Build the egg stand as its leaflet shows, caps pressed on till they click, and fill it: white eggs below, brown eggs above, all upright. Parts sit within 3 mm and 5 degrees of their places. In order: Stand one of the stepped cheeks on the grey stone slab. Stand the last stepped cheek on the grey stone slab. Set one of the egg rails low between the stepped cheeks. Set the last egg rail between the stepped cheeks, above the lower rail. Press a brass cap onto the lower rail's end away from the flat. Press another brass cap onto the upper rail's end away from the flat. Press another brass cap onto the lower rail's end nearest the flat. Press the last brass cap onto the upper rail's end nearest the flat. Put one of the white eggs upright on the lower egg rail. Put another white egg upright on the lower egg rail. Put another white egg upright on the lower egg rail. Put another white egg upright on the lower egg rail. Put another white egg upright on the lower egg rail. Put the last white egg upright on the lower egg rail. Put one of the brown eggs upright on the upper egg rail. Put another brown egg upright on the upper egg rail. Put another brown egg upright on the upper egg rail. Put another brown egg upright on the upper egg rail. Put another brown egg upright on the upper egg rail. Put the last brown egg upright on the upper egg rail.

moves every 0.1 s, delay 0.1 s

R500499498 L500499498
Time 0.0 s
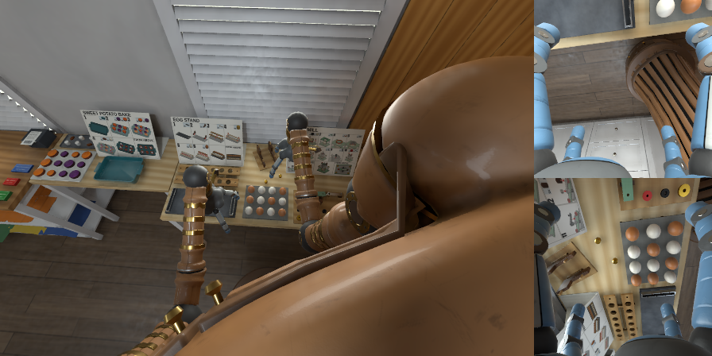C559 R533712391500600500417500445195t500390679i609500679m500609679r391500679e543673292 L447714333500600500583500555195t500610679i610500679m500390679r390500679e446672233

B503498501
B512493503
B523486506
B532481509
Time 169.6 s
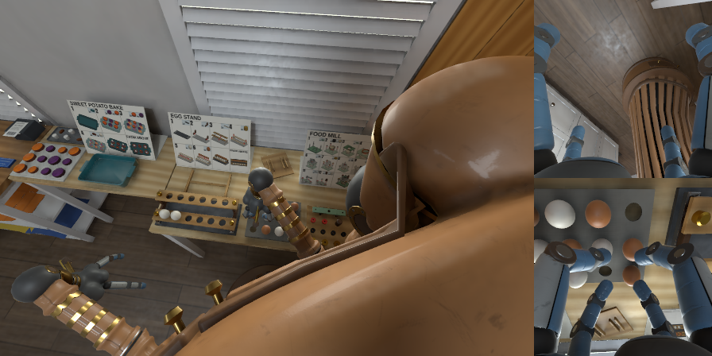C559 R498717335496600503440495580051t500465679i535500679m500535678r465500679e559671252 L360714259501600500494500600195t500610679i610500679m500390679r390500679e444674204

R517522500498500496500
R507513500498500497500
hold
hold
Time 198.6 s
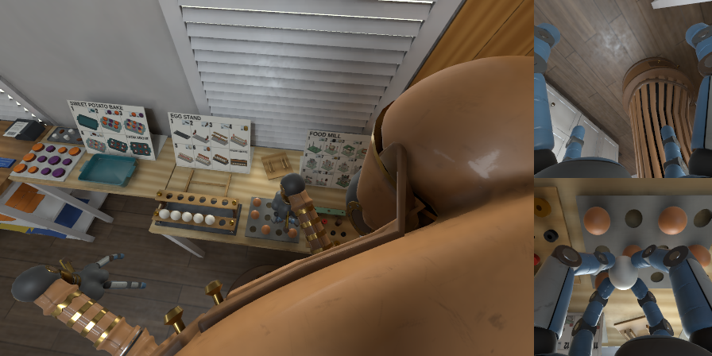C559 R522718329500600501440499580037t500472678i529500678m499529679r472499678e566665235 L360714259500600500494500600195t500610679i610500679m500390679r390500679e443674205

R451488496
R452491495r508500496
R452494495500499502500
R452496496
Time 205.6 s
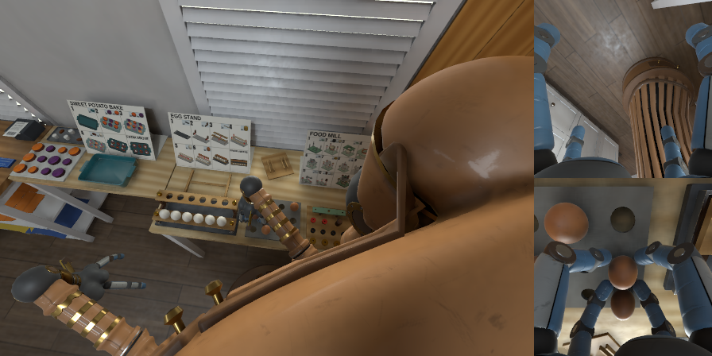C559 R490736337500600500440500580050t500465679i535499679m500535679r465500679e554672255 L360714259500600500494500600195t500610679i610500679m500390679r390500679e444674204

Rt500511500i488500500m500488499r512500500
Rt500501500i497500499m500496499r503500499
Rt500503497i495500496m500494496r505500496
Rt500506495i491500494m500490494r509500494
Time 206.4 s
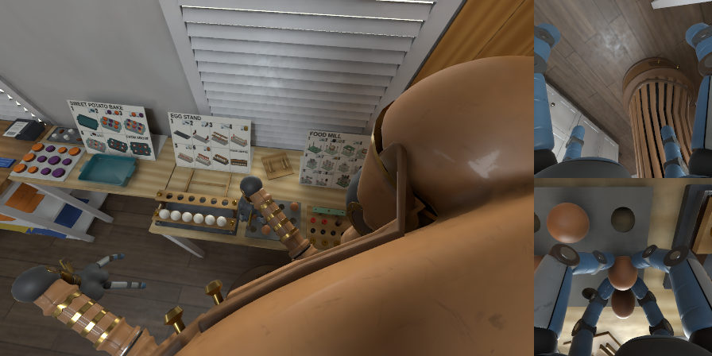C559 R490734337500600500440500580037t500471678i529500678m500528678r472500678e554672255 L361714259500600500494500600195t500610679i610500679m500390679r390500679e444674204

R492457500504500504500
R482455502505500505500
R472458504504500505500
R463466507502500504500
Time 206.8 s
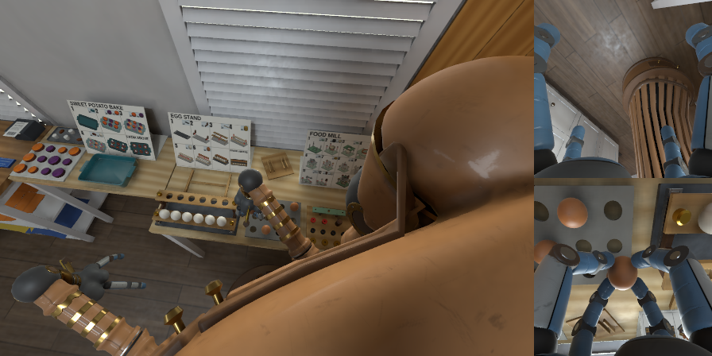C559 R485716337494600506440491580037t500471678i529500678m500528678r472500678e554672256 L360714259500600500494500600195t500610679i610500679m500390679r390500679e444674204

R457474509
R454482509500500502500
R452487509
R451493508
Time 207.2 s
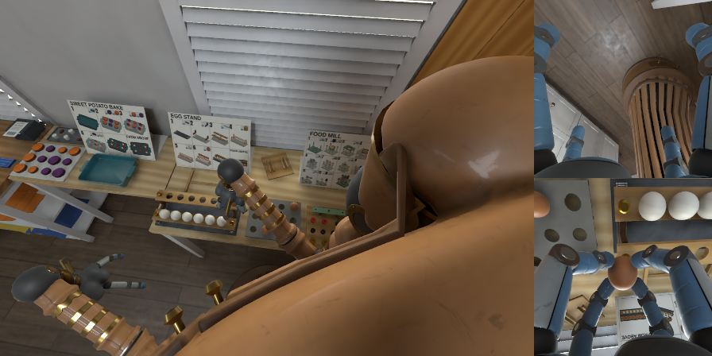C559 R466704341490599508441487579037t500471678i529500678m500528678r472500678e545674271 L361714259500600500494500600195t500610679i610500679m500390679r390500679e444674204

R449496508499499500500
R449498508498499500500
R449498508498500500500
R449498509498500500500
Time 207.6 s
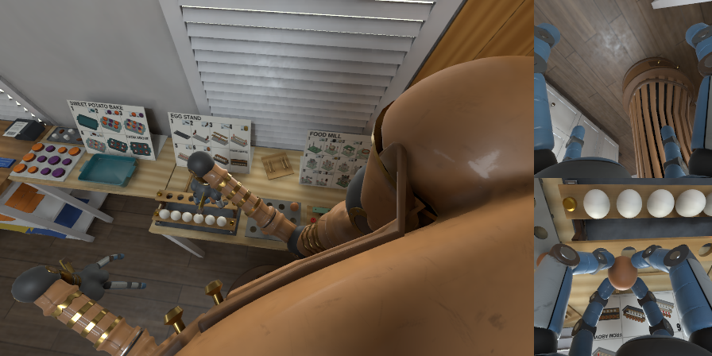C559 R444703345491599507440489579037t500471678i529500678m500528678r472500678e532672290 L361714258500600500494500600195t500610679i610500679m500390679r390500679e444674204

R449498509498500500500
R449498510498500499500
R449498510498500499500
R449499510498500499500
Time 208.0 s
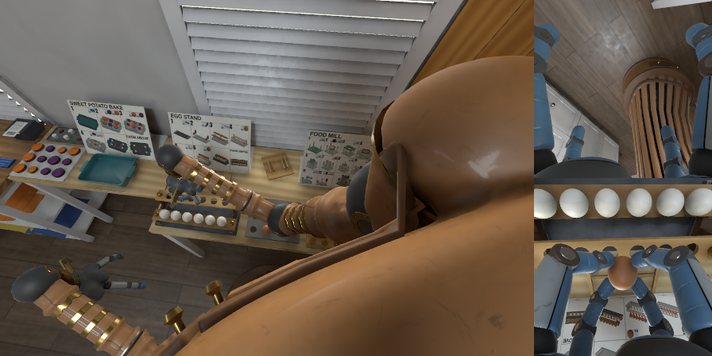C559 R421702349494600504440493580037t500471678i529500678m500528678r472500678e516665307 L361714258500600500494500600195t500610679i610500679m500390679r390500679e444674204

R449500510i491499497r509499497
R451504509499499500500
R457510507499499499500
R470514505499500499500
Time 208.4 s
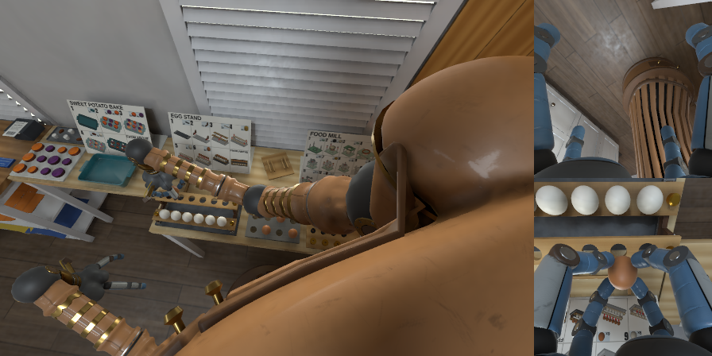C559 R398703353498600502440497580037t500471678i529500678m500528678r472500678e496653318 L361714258500600500494500600195t500610679i610500679m500390679r390500679e445674203

R484515503499500500500
R495509501499500501500
hold
R502500500
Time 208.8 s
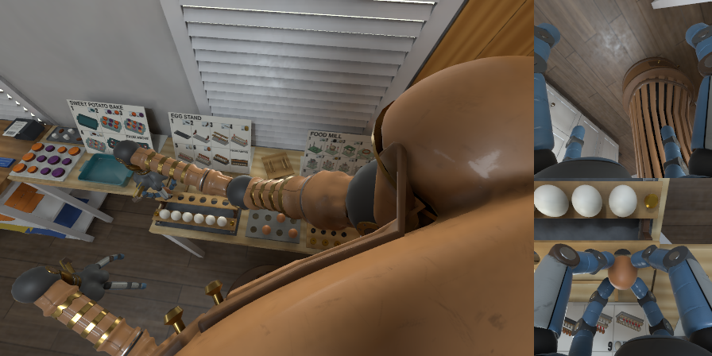C559 R389709355501600500440501580037t500471678i529500678m500528678r472499678e487645320 L361714258500600500494500600195t500610679i610500679m500390679r390500679e445674203

R502500500
R501501500
R501508500
R501514500
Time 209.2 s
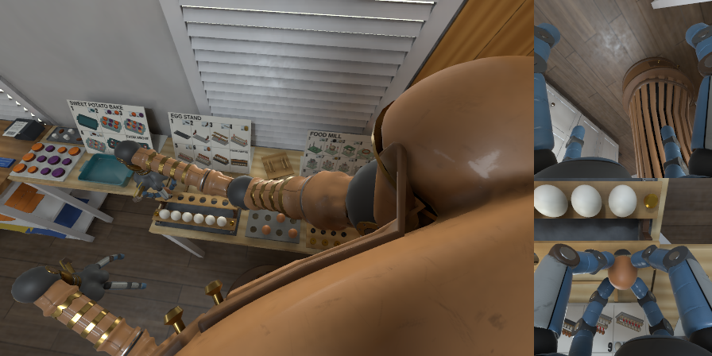C559 R389709355500600500440500580037t500471678i529500678m500528678r472499678e487646320 L361714258500600500494500600195t500610679i610500679m500390679r390500679e445674203

R502514499
R502510499
R502505500
hold
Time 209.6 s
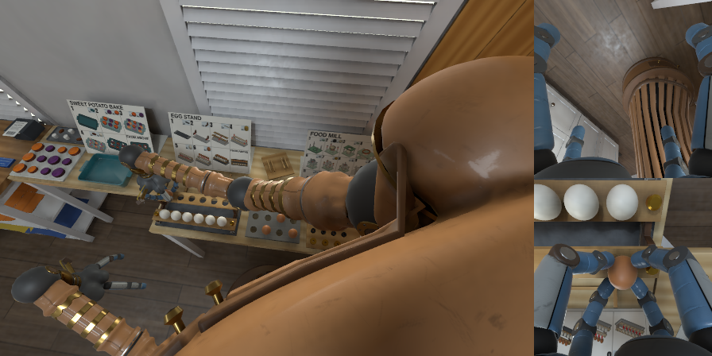C559 R389715355500600500440500580037t500471678i529500678m500528678r472499678e488646320 L361714258500600500494500600195t500610679i610500679m500390679r390500679e445674203

hold
Rt500505498i493499497m500494497r507500497
R501501500t500502499i498500499m500498499r502500499
Rt500499500i501500500m500501500r499500500
Rt500499500i501500500m500501500r499500500
R502501499t500498500i502500500m500502500r498500500
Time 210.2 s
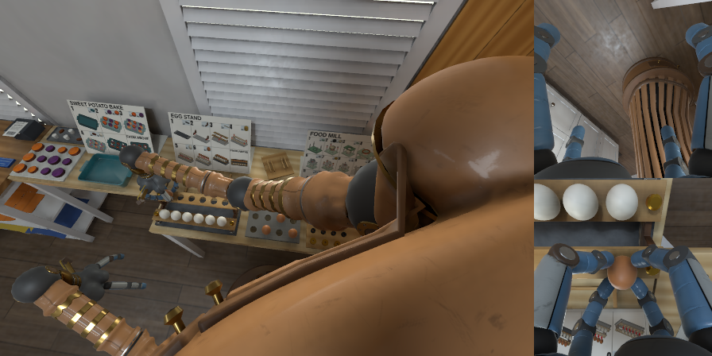C559 R389715355500600500440500580039t500469678i529499678m500528678r471499678e487646320 L361714258500600500494500600195t500610679i610500679m500390679r390500679e444674204

Rt500498500i502500500m500503500r498500500
Rt500498500i503500500m500503500r498500500
R502497500t500499500i502500500
R502487500i503500500m500503500r497500500
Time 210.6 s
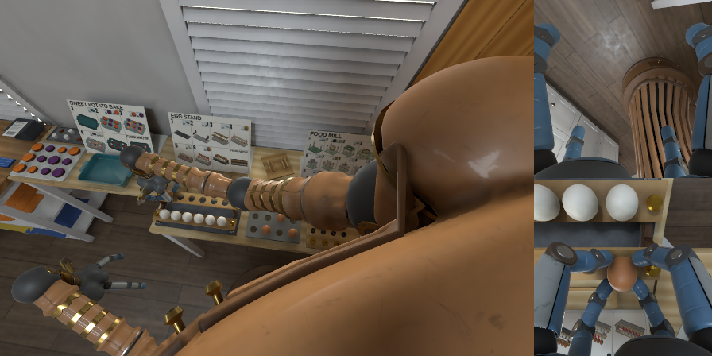C559 R389716355500600500440500580044t500467678i532499678m500531678r468499678e488646319 L361714258500600500494500600195t500610679i610500679m500390679r390500679e445674203

R503476499t500499500
R511467499501500501500t500499501m500503501
R522466499501500502500t500499501r499501501
R537475498501500502500i501501501
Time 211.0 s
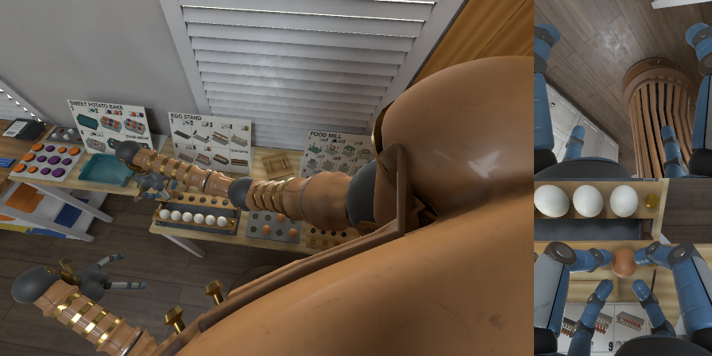C559 R391707355499600501440499580048t500466678i534499678m500534678r466499678e490647320 L361714258501600500494500600195t500610679i610500679m500390679r390500679e445674203

R549486499501500502500t500499500
R554497499501500501500e541526488
R554503499501500501500e540523485
R553507499501500500500
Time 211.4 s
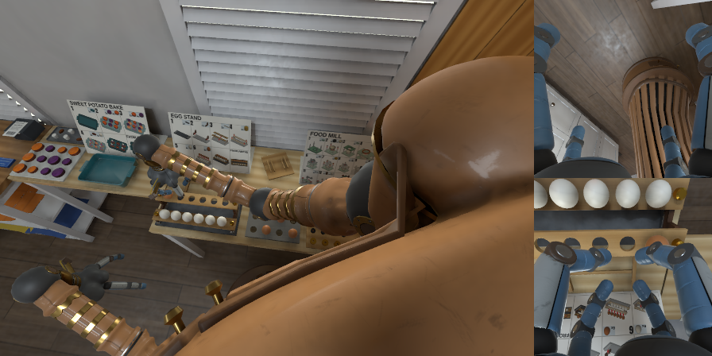C559 R409699354494600503440494580050t500465679i536500679m500535679r465500679e506659315 L361714258501600500494500600195t500610679i610500679m500390679r390500679e444674203

R553508498501500500500
R553508498
R553507498501500499500
R553507498501500499500
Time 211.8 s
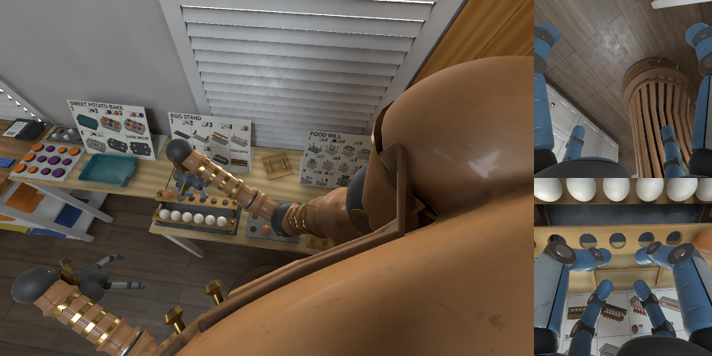C559 R432702354492600504440492579051t500465679i536500679m500535679r465500679e523668303 L361714258501600500494500600195t500610679i610500679m500390679r390500679e444674204

R553508499501501499500
R553508500
R553509500501500498500
R553510500
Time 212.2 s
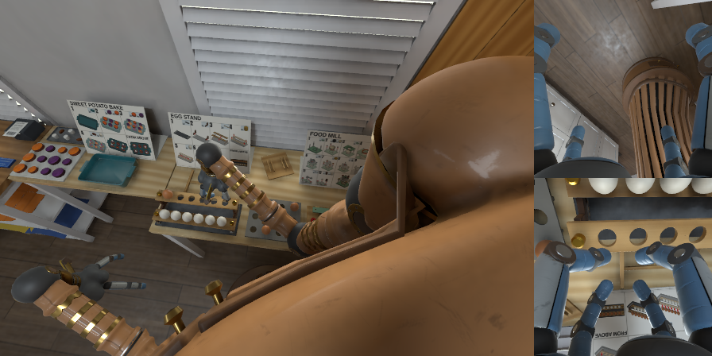C559 R454705353492599506440490580051t500465679i536500679m500535679r465500679e536673288 L361714258501600500494500600195t500610679i610500679m500390679r390500679e444674204

R553511500500500497500
R552514498499501497500
R550519497499501497500
R543525498499500497500
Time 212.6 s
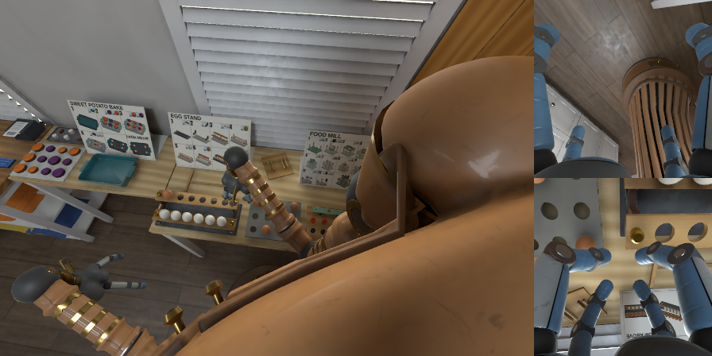C559 R477710353494600506440492580051t500465679i536500679m500535679r465500679e544674274 L361714258501600500494500600195t500610679i610500679m500390679r390500679e444674204

R535529499499500497500
R522528500497500497500
R510523500496500496500
R504512501
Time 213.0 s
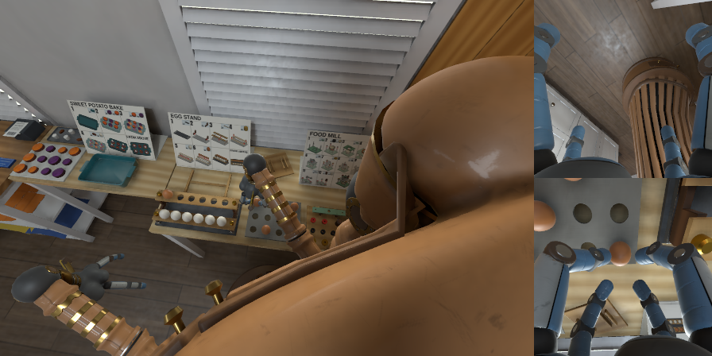C559 R491722353497600502440497580051t500465679i536500679m500535679r465500679e548674265 L360714259500600500494500600195t500610679i610500679m500390679r390500679e444674204

R501503500499500499500
hold
R501499499
hold
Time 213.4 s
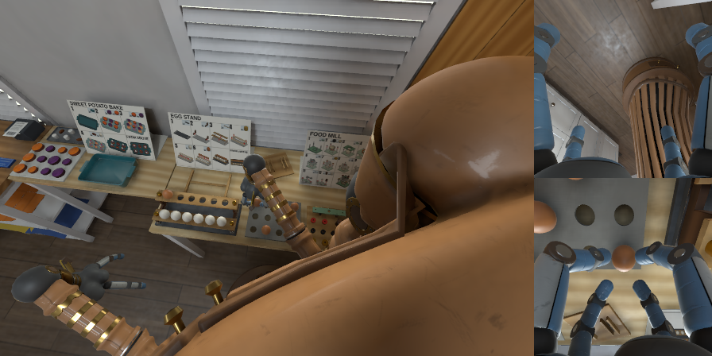C559 R492725353500600500440500580051t500465679i536500679m500535679r465500679e548674266 L361714258500600500494500600195t500610679i610500679m500390679r390500679e444674204

hold
R500507500
R499515500
R500518500
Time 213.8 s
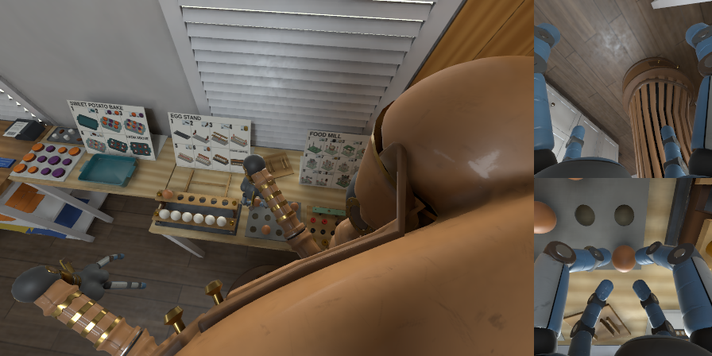C559 R492726353500600500440500580051t500465679i536500679m500535679r465500679e547674267 L361714258500600500494500600195t500610679i610500679m500390679r390500679e444674204

R501518500
R501515500
R501511500
R501506499
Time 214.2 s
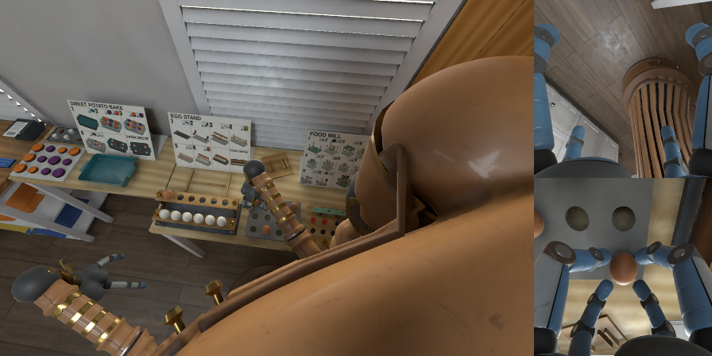C559 R492734353500600499440500580051t500465679i536500679m500535679r465500679e548674266 L361714258500600500494500600195t500610679i610500679m500390679r390500679e444674204

hold
hold
hold
Rt500506500i494500500m500494500r507500500
Rt500511500i488500500m500489500r512500500
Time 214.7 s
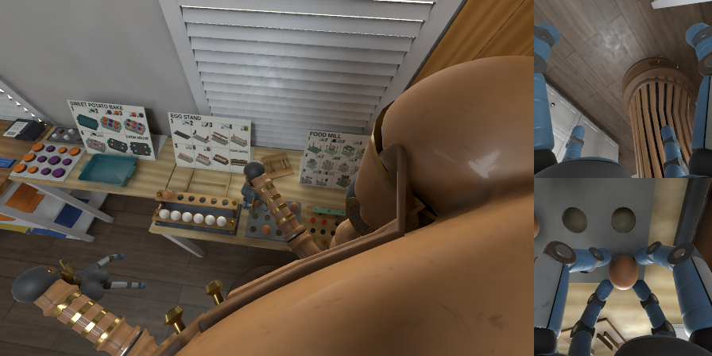C559 R492736353500600500440500580051t500465679i536500679m500535679r465500679e548674266 L361714258500600500494500600195t500610679i610500679m500390679r390500679e444674204

Rt500509500i491500499m500491500r505500499
Rt500503498i494500497m500495497r506500497
Rt500505496i490500494m500491494r510500494
Rt500507495i488500493m500488493r513500493
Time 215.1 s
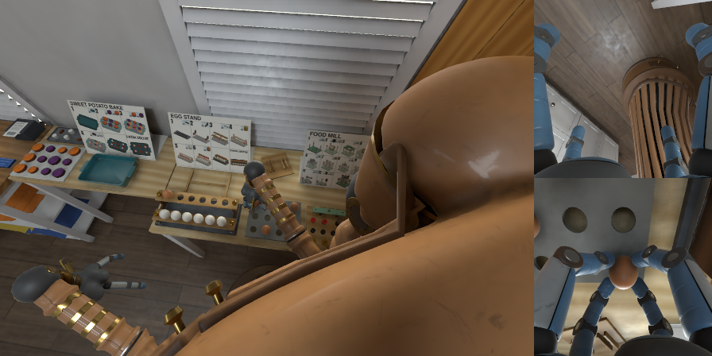C559 R492736353500600500440500580038t500471680i529500680m500529680r471500679e548674266 L361714258500600500494500600195t500610679i610500679m500390679r390500679e444674204

R500494500m500489495r512500495
R500484500501500500500i489500495r511500495
R498472500502500501500
R494461499504500503500
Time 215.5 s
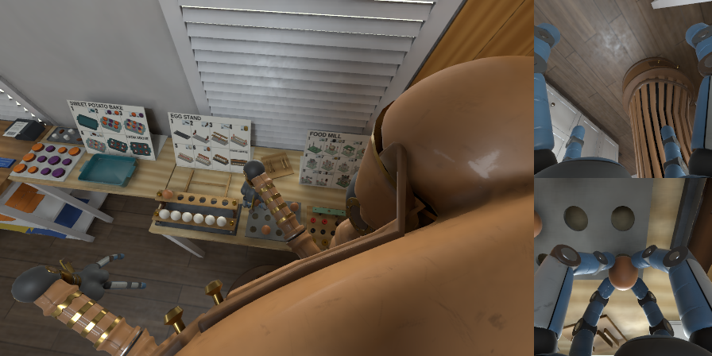C559 R492733353500600500440500580037t500472678i529500678m500528678r472500678e548674266 L361714258500600500494500600195t500610679i610500679m500390679r390500679e444674204

R487458499504500504500
R477461499503500503500
R467467500
R459475500500500501500
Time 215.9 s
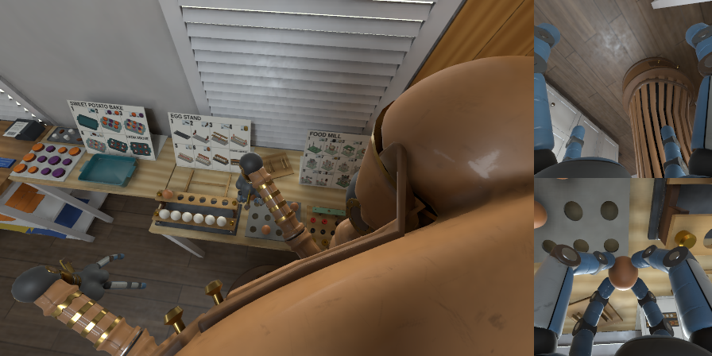C559 R485716353495600506440492579037t500472678i529500678m500528678r472500678e547674268 L360714259500600500494500600195t500610679i610500679m500390679r390500679e444674204

R454483501
R452491500499500501500
R452495498
R452496499499500501500
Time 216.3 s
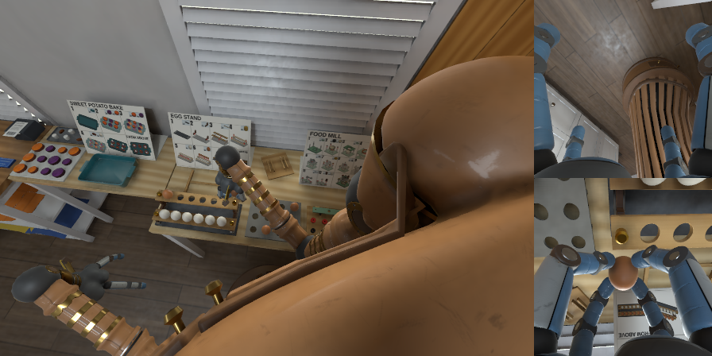C559 R465708354495600506440492580037t500472678i529500678m500528678r472500678e540674282 L361714258500600500494500600195t500610679i610500679m500390679r390500679e444674204

R452496500
R451497501499500501500
R450499500498499500500
R450499499498499500500
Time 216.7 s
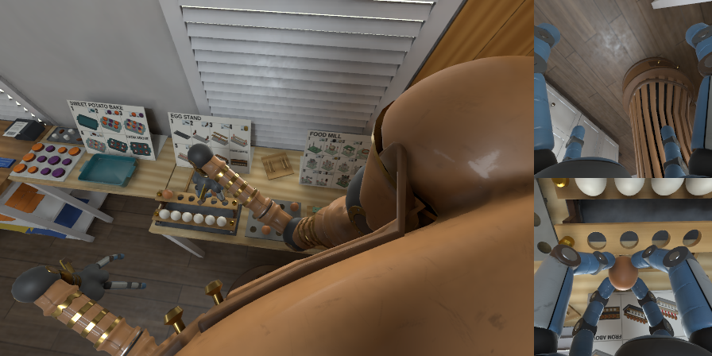C559 R444707354495600505440493580037t500472678i529500678m500528678r472500678e529671296 L361714258500600500494500600195t500610679i610500679m500390679r390500679e444674204

R450499499498500500500e468484532
R450500499499500500500
R452501500499500500500
R454502498499500500500
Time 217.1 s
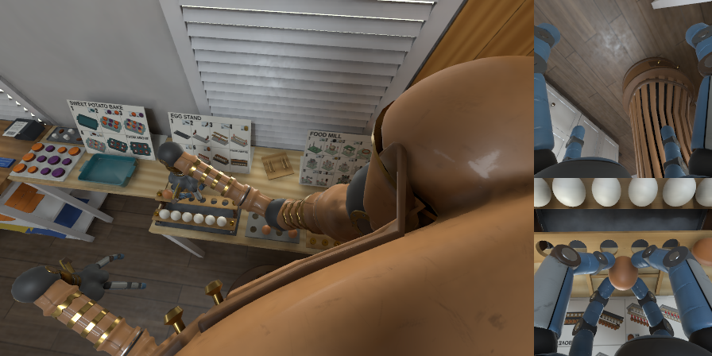C559 R421707354498600502440497580037t500472678i529500678m500528678r472500678e514664310 L361714258500600500494500600195t500610679i610500679m500390679r390500679e444674203

R462503498499500500500
R474504499499500500500
R485504500499500500500
hold
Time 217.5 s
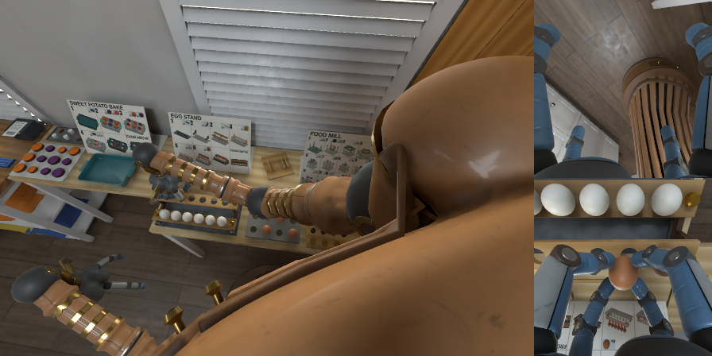C559 R404709353501600501440500580037t500472678i529500678m500528678r472500678e501655317 L361714258500600500494500600195t500610679i610500679m500390679r390500679e445674203

hold
hold
hold
R501507500
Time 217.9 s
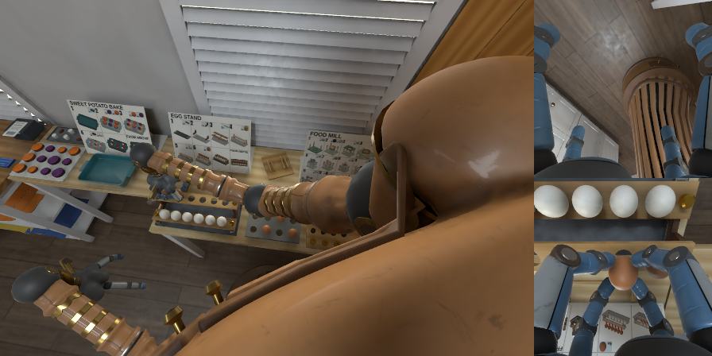C559 R403709353500600500440500580037t500472678i529500678m500528678r472500678e499654317 L361714258500600500494500600195t500610679i610500679m500390679r390500679e445674203

R501514500
R501514500
R501510500500499501500
R502505500
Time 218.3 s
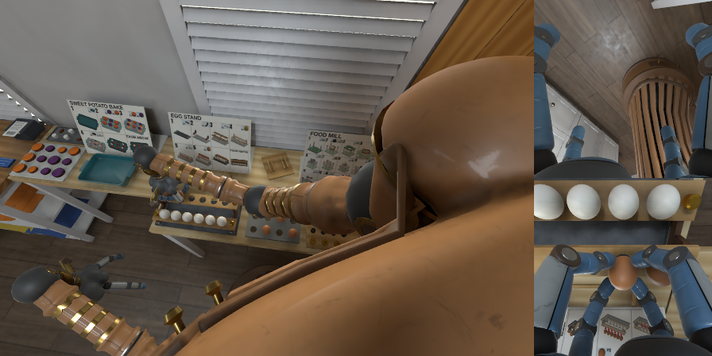C559 R402714353500600500440500580037t500472678i529500678m500528678r472500678e500655317 L361714258500600500494500600195t500610679i610500679m500390679r390500679e445674203

hold
hold
hold
R501502500t500503499i494500498m500495498r505501498
Rt500501500i499500500m500500501r501500500
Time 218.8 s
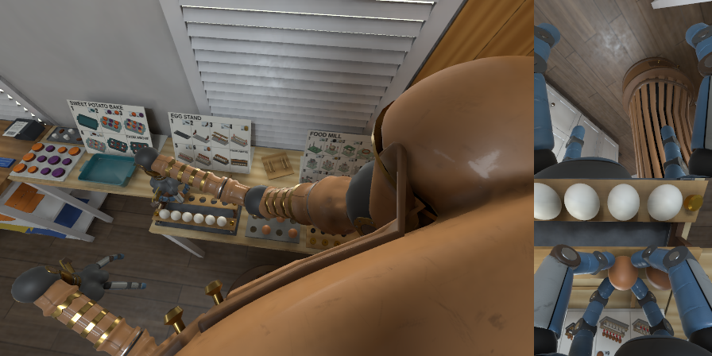C559 R402715353500600500439500579037t500471678i529500678m500528678r472499678e500655317 L361714258500600500494500600195t500610679i610500679m500390679r390500679e444674204

Rt500499500i501500500m500501500r499500500
Rt500498500i502500500m500502500r498500500
Ri502500499m500502499
Rt500498500i503500500m500503500r497500500
Rt500497500i503500500m500503500
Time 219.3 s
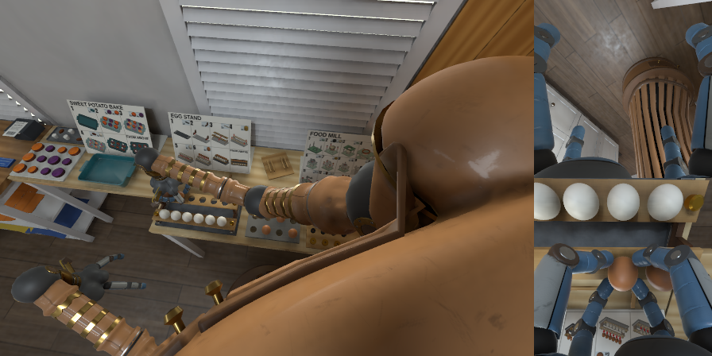C559 R402716353500600500439500579042t500469678i531500679m500530678r470499679e500655317 L361714258501600500494500600195t500610679i610500679m500390679r390500679e444674204

hold
R502498499m500502500r497500500
Ri501500500
R502499499t500499500m500502500
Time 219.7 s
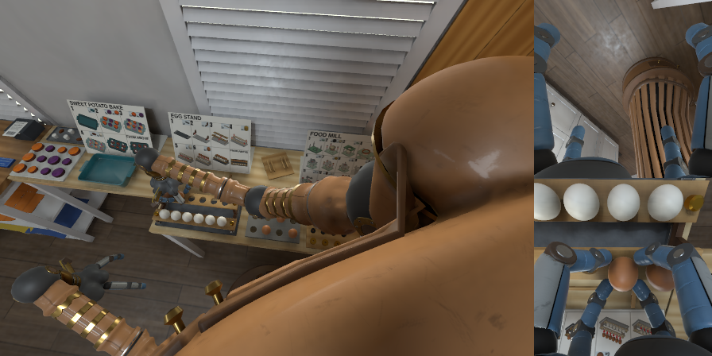C559 R402716353500600500439500579048t500466678i534500679m500533678r467499679e500655317 L361714258500600500494500600195t500610679i610500679m500390679r390500679e444674203

hold
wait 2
R502488500i501500500
R503477500500501501500
R510470497502501503500
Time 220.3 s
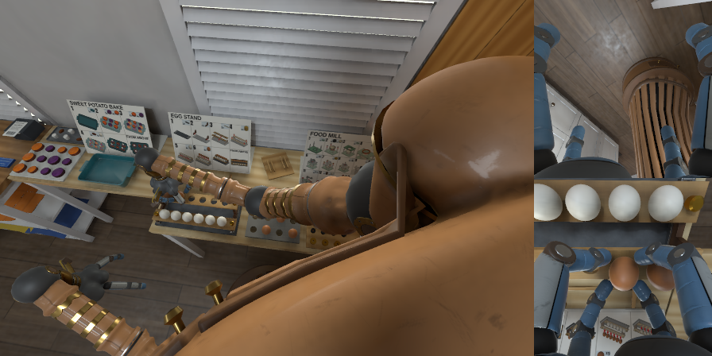C559 R403714353500600500439500579050t500465678i535500679m500535678r465499679e500655317 L361714258500600500494500600195t500610679i610500679m500390679r390500679e445674203

R520469492503500505500
R537477487502500505500
R551488483502500503500
R558498481
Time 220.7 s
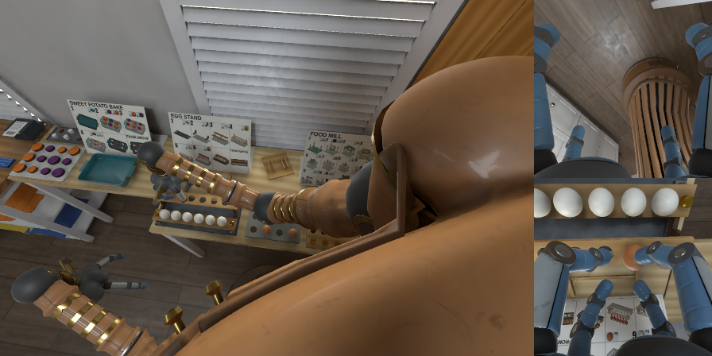C559 R411702350493600503440493580050t500465678i535500679m500535678r465499679e510661311 L361714258501600500494500600195t500610679i610500679m500390679r390500679e445674203

R559504480501500500500
R557509480
R557511480
R558512480
